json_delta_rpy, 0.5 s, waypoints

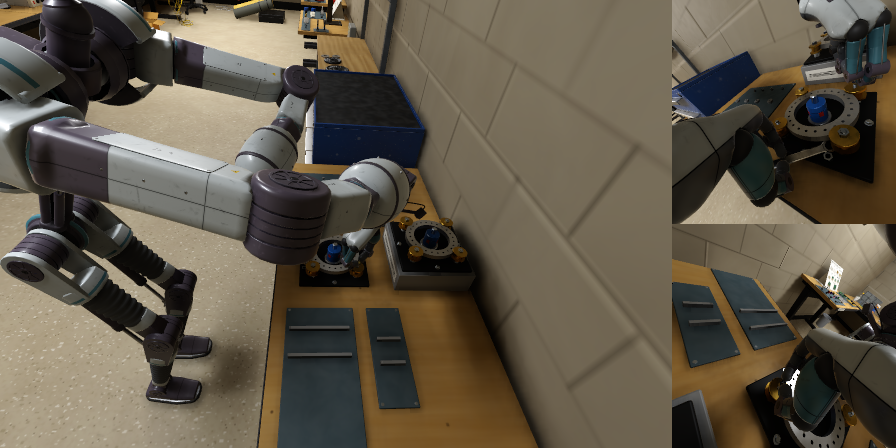R 694 -95 862, 0 -1 -100, -81 -58 1, 0, tips 24 43 134, 28 70 136, 9 56 79. L 511 -11 822, 17 -5 -98, -69 -72 -8, 0, tips 25 -43 134, 28 -69 136, 9 -56 79. Base. Camera 548 -707 1554, 9 74 -66, 100 -5 8

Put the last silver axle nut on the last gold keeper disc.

{"right": {"position": {"x": -0.1, "y": -0.1, "z": 0.1}, "thumb": {"thumb_x": 1.6, "thumb_y": 9.1, "thumb_z": -4.1}, "index": {"index_x": 1.5, "index_y": -8.7, "index_z": -4.9}, "middle": {"middle_x": 0.0, "middle_y": 0.0, "middle_z": -0.1}}, "left": {"position": {"x": -4.2, "y": 0.5, "z": -0.2}, "rotation": {"roll": 0.1, "pitch": -0.8, "yaw": -5.0}, "thumb": {"thumb_x": 1.2, "thumb_y": -6.7, "thumb_z": -3.5}, "index": {"index_x": 0.7, "index_y": 5.1, "index_z": -2.3}, "middle": {"middle_x": 0.0, "middle_y": 0.0, "middle_z": -0.1}}, "base": {"forward": 0.0, "left": 0.1, "turn_left": 0.0}}
